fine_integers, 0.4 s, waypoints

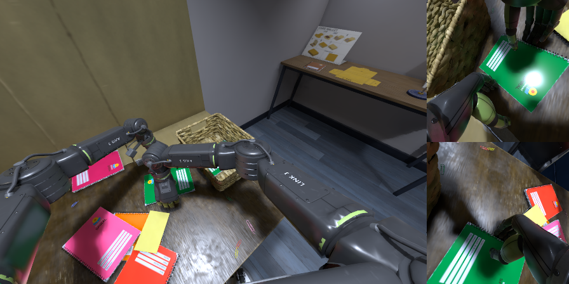R 406 111 764, 39 6 -92, -91 -12 -39, 33, tips 15 24 124, 21 71 125, 4 73 126, -13 71 122, -28 72 109. L 553 188 770, 5 34 -94, 14 93 34, 78, tips 15 0 124, 20 -92 126, 4 -94 125, -12 -95 122, -27 -95 107. Base. Head -8 46. Camera 102 -9 1358, 69 -10 -72, -14 -99 0
40624,11059,76360,-21130,18539,-3746,3259,1510,2426,12421,2106,7118,12544,404,7251,12593,-1259,7071,12192,-2767,7211,10905,55342,18754,76994,2228,30574,5432,7810,1471,19,12431,1953,-9186,12560,384,-9396,12512,-1242,-9451,12170,-2745,-9544,10683,0,0,0,-1390,8014

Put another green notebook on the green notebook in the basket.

41045,11170,81536,-17643,15913,-7538,2891,1471,2372,12428,2091,6953,12519,404,6751,12493,-1267,6867,12122,-2770,7145,10890,55194,18698,76901,2339,30604,5468,8060,1476,67,12469,2248,-9673,12524,382,-9404,12525,-1239,-9456,12166,-2724,-9526,10699,5,5,1,-1367,8010
